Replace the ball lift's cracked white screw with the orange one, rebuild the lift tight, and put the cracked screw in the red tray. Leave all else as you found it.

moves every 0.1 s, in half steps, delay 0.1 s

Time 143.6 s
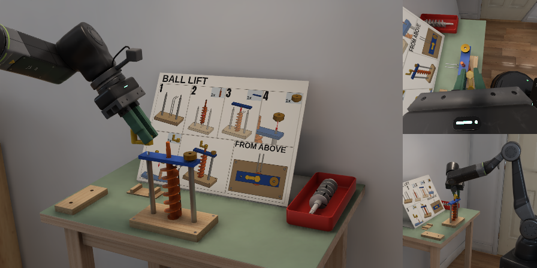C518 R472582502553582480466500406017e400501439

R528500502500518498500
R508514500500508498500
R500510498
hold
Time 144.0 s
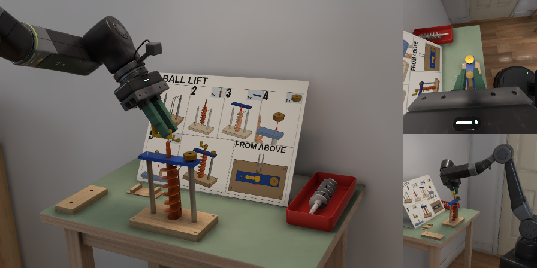C518 R479582503551582472452500413017e404505446

hold
hold
R498502498
R498506498
R498508498
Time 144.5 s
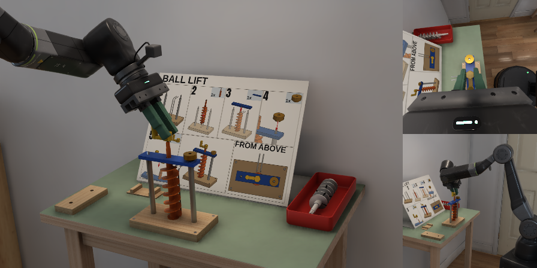C518 R479583503551581472452500413017e404505446

R498510498
R500510498
R500510498
R500510498
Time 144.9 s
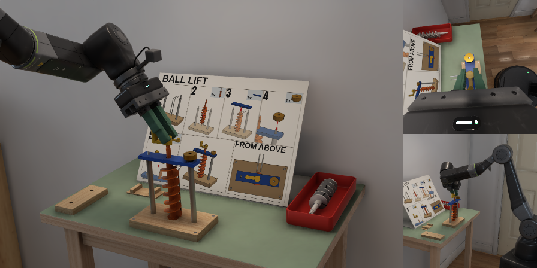C518 R479585503551581472452500413017e405505447

R498508498
hold
hold
hold
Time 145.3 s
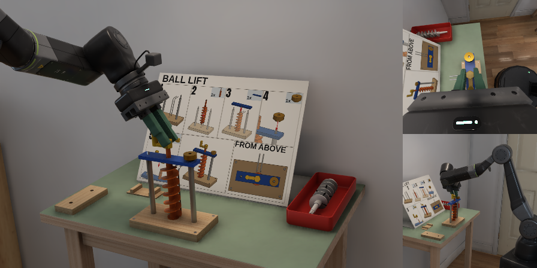C518 R479586503551581472452500412017e405505447

R500502498500500502523
hold
R500502496500500500500
hold
hold
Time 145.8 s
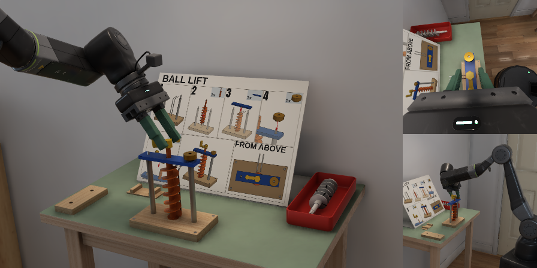C518 R479587503551582472452500412040e405505447

hold
R500490498
R498470498
R492450502500500500540
R480430509500500500540
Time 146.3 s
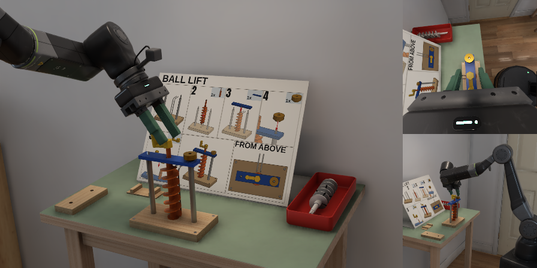C518 R479583503551582472452500412040e405505446

R467422516500500500540
R451430523500500500540
R449444527500500500540
R459460520500500500540
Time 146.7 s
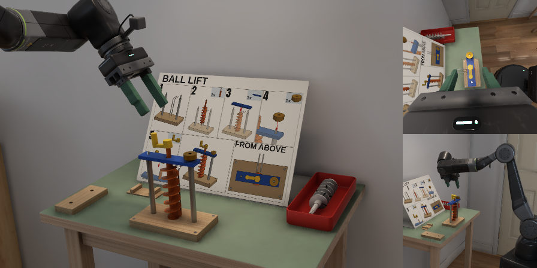C518 R471567508551582472452500412070e401503444

R475476511500500500530
hold
R498498498
hold
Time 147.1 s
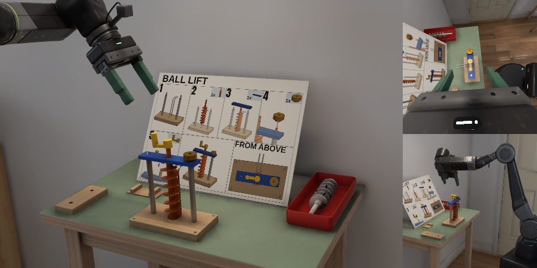C518 R466563511551581472452500412088e399503444

hold
hold
hold
hold
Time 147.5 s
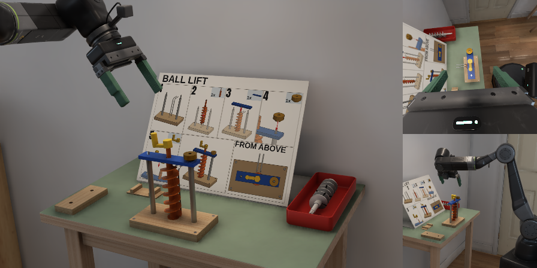C518 R466563511551582472452500412110e398503444

hold
hold
hold
hold
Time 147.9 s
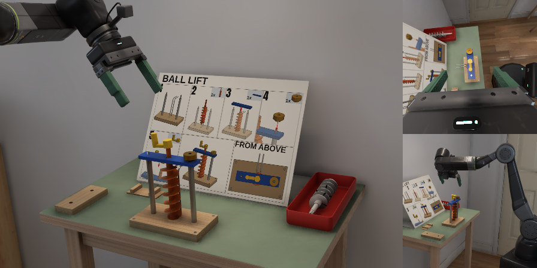C518 R466563511551582472452500412110e399503444

hold
hold
hold
hold
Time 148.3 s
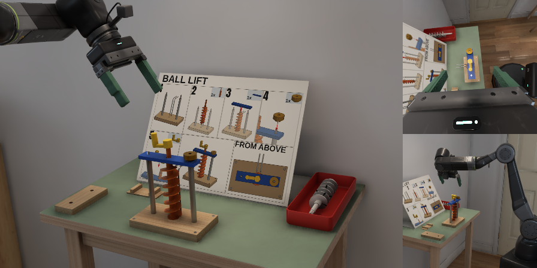C518 R466563511551582472452500412110e399503444

done
